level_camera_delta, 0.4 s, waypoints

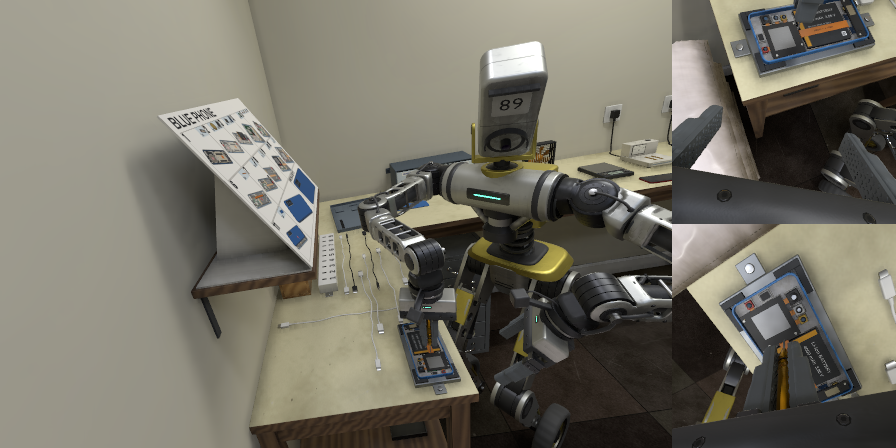R 115 548 543, 0 100 0, -97 0 25, 9. L 245 544 476, -54 79 29, 47 0 88, 110. Base. Camera 612, -7 41 91, 99 17 0

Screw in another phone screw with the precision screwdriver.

R491500500500467501491 L500500500 B500500500
